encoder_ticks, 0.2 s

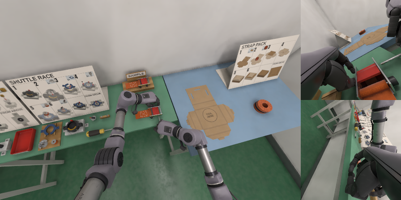R joints -16 9 109 -129 56 84, 398 -112 8, 54 2 -84, 21 97 15, 3, tips 15 33 108, 22 57 110, 5 45 63, -12 42 56, -28 40 51. L joints 34 -12 41 -128 72 90, 539 -110 23, -4 -40 -92, -13 91 -39, 3, tips 15 -33 125, 22 -60 125, 5 -43 74, -11 -40 66, -27 -38 59. Torso joints 498. Base. Head -11 63. Camera 222 -12 741, 45 -9 -89, -19 -98 0
1870,2149,3286,586,2687,3004,3,15,33,108,22,57,110,5,45,63,-12,42,56,-28,40,51,2436,1907,2514,596,2871,3068,3,15,-33,125,22,-60,125,5,-43,74,-11,-40,66,-27,-38,59,498,0,0,2048,1925,2764

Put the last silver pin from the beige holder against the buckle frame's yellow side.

1874,2147,3283,579,2684,3012,0,16,39,106,21,50,106,5,45,63,-12,42,56,-27,39,52,2434,1907,2518,595,2872,3071,4,15,-33,124,21,-59,125,5,-43,74,-11,-40,66,-27,-38,59,498,0,0,2048,1925,2764
